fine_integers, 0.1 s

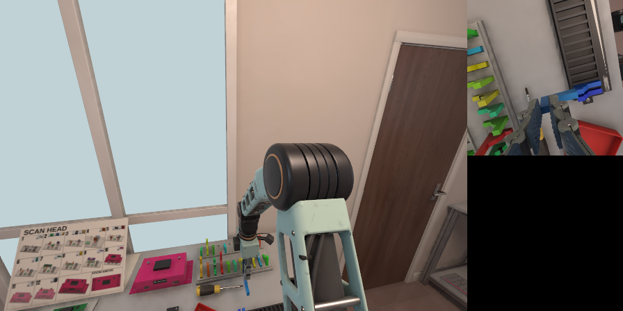R 455 -19 150, 1 0 -100, -100 1 -1, 13. Base. Camera 11 117 757, 94 -18 -28, -19 -98 0
45523,-1890,15008,-22071,22235,-120,1313,0,0,0

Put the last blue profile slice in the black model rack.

41384,-1699,13608,-22120,22280,-11,848,-3,-3,0
